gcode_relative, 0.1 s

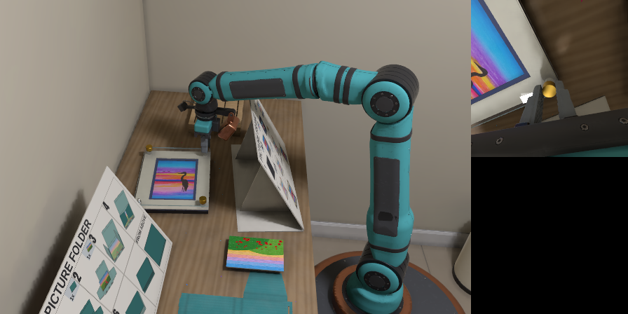R 663 241 55, 0 0 -100, 61 -79 0, 21. Base. Camera -342 1015 1001, 58 -53 -61, -65 -76 4

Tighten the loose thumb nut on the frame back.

G91 G1 X0.0 Y0.0 Z0.0 A0.0 B0.0 C0.0 S12.7
